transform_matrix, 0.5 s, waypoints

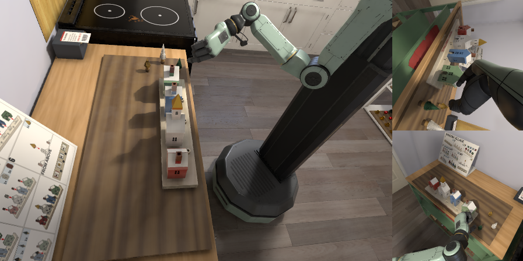R 445 -352 149, 54 -55 -64, 72 70 1, 26, tips 19 25 148, 19 88 150, 8 52 89, -13 49 79. Base. Camera 915 322 695, -41 -47 -78, -86 49 15
matrix: -0.438 0.716 0.544 0.445 0.460 0.698 -0.548 -0.352 -0.772 0.010 -0.635 0.149; gripper: 0.026; thumb: 0.019 0.025 0.148; index: 0.019 0.088 0.150; middle: 0.008 0.052 0.089; ring: -0.013 0.049 0.079
base: 0.000 0.000 0.000

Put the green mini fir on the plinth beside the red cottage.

matrix: -0.480 0.619 0.622 0.442 0.381 0.786 -0.488 -0.408 -0.790 0.002 -0.613 0.091; gripper: 0.027; thumb: 0.019 0.024 0.149
base: -0.001 0.000 0.000
